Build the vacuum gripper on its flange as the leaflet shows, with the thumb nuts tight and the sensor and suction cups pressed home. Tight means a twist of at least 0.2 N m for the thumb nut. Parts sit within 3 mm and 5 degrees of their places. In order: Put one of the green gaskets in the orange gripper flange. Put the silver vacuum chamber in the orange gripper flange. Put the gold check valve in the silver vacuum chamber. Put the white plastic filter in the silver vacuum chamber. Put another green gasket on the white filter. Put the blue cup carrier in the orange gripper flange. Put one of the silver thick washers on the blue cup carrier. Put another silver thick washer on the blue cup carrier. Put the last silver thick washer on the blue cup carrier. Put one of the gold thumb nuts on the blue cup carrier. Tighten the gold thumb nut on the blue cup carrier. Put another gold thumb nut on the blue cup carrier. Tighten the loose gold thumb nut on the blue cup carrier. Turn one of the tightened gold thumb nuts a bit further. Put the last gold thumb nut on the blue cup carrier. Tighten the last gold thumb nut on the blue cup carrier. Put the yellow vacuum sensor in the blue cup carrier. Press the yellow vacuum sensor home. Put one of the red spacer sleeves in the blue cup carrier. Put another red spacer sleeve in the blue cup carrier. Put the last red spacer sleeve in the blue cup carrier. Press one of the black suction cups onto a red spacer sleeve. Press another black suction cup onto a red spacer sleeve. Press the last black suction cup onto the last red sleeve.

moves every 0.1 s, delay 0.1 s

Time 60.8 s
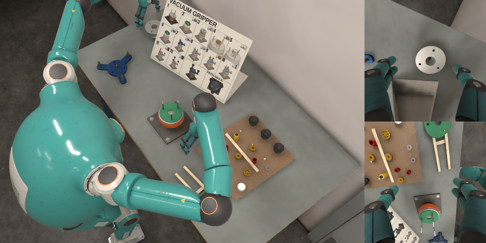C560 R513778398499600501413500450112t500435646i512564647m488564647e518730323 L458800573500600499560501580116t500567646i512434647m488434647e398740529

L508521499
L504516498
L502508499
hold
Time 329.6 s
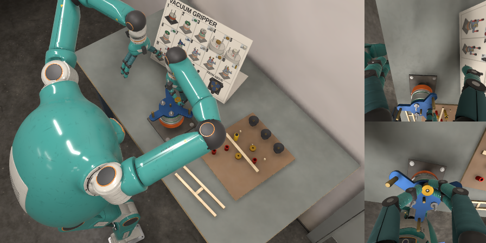C560 R492785448500600499572499431014t500486645i512514646m488521647e517731378 L456781486499600500582501557126t500584640i512417641m488417641e393726526

R498499500500530500500
R498499500500530500500
R498499499500529501500
R497499499501529501500
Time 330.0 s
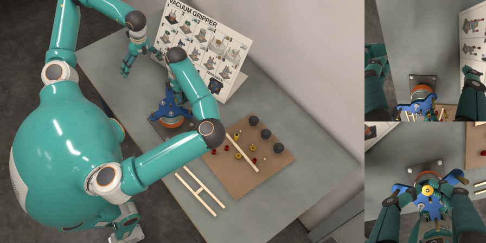C560 R493785448501600499536499407014t500486645i512514646m488520646e517729378 L456781486499600500582501557126t500584640i512417641m488417641e394726526

R497499500500526500500
R496499500500522500500
R496499500500515500500
hold
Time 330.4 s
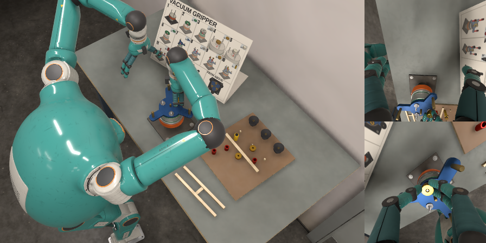C560 R493785448501600499500499400014t500486645i512514646m488520646e517727377 L456781486499600500582501557126t500584640i512417641m488417641e394726526

hold
hold
Rt500512495i500491497m500489497
R496499500t500501500i500499500m500499500
R496499499t500499500i500501500m500501500
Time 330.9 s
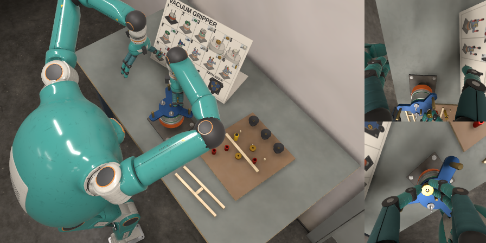C560 R493785448501600499497499400015t500485645i512515646m488521647e516727377 L456781486499600500582501557126t500584640i512417641m488417641e393726526

R497499499t500498500i500503500m500503500e499496498
Rt500498499i500503499m500503499
Rm500503500
Rm500499500
